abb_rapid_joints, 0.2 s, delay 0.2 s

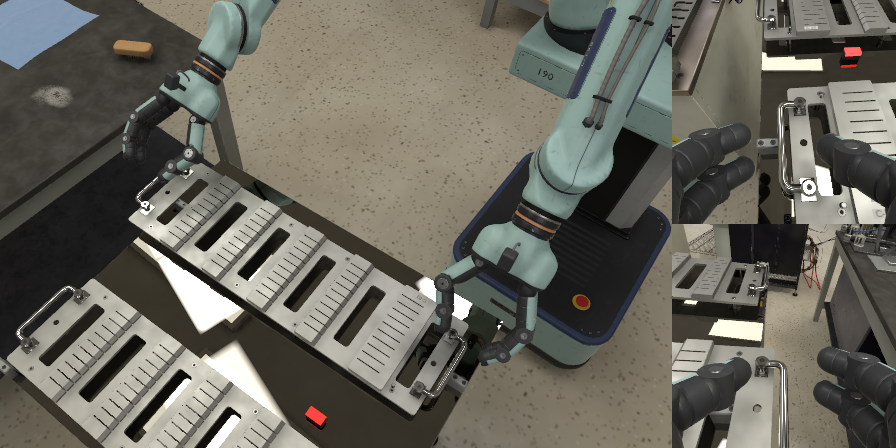R joints 57 58 36 71 47 6 -24, 815 -628 100, 86 0 -51, 3 -100 6, 52, tips 0 -39 177, 15 36 178, -15 36 178. L joints -59 72 -51 100 -28 -7 166, 740 -11 97, 69 3 -72, 7 -100 3, 52, tips 0 38 176, 15 -36 178, -15 -36 178. Torso joints 505. Camera 1104 43 852, -43 -36 -83, -63 78 -1
T_ROB_R: MoveAbsJ [57.5,57.5,36.5,71.3,46.7,6.3,-24.4], vmax, fine, tool0;
T_ROB_R: g_MoveTo 52.4;
T_ROB_R: Set_thumb [0.0,-38.5,176.7];
T_ROB_R: Set_index [15.2,36.4,178.1];
T_ROB_R: Set_middle [-15.2,36.3,178.1];
T_ROB_L: MoveAbsJ [-58.7,71.8,-50.6,100.1,-28.4,-6.7,166.2], vmax, fine, tool0;
T_ROB_L: g_MoveTo 51.9;
T_ROB_L: Set_thumb [0.0,38.2,176.4];
T_ROB_L: Set_index [15.2,-36.3,178.2];
T_ROB_L: Set_middle [-15.2,-36.3,178.2];
Set_torso [504.7];

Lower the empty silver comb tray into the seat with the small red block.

T_ROB_R: MoveAbsJ [60.8,61.5,43.0,70.1,48.1,4.7,-25.2], vmax, fine, tool0;
T_ROB_R: g_MoveTo 52.8;
T_ROB_R: Set_thumb [0.0,-38.6,176.8];
T_ROB_R: Set_index [15.2,36.8,178.2];
T_ROB_R: Set_middle [-15.2,36.8,178.2];
T_ROB_L: MoveAbsJ [-59.6,74.3,-52.0,100.2,-19.3,-9.3,160.7], vmax, fine, tool0;
T_ROB_L: g_MoveTo 52.6;
T_ROB_L: Set_thumb [0.0,38.5,176.5];
T_ROB_L: Set_index [15.2,-36.7,178.2];
T_ROB_L: Set_middle [-15.2,-36.7,178.2];
